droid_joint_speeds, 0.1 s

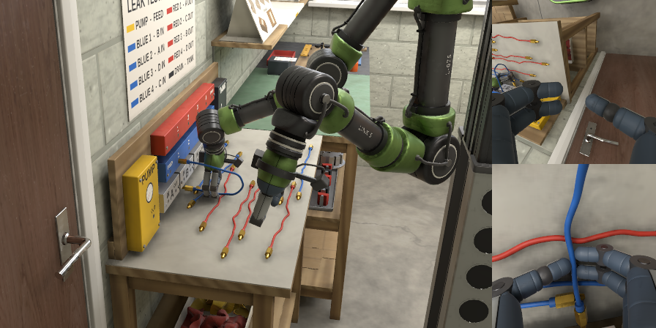R joints -9 25 42 -33 -75 -72, 575 -186 860, 0 14 -99, -2 99 14, 3, tips 0 -11 128, 12 9 131, -12 9 131. L joints 45 -12 137 -1 -100 -136, 329 385 1143, 23 -38 -90, 16 92 -35, 24, tips 0 21 130, 12 -20 130, -12 -20 131. Torso joints 837. Base. Camera 187 1257 1614, 18 -90 -40, -98 -21 2

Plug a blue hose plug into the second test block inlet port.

[0.00, -0.04, 0.07, 0.01, -0.03, -0.02, 1.00, 0.000, -0.017, -0.001, 0.000, -0.013, -0.002, 0.000, -0.012, -0.002, -0.01, 0.00, 0.00, 0.00, 0.00, 0.00, 0.81, 0.000, 0.000, 0.000, 0.000, 0.000, 0.000, 0.000, 0.000, 0.000, 0.000, 0.000, 0.000, 0.00]
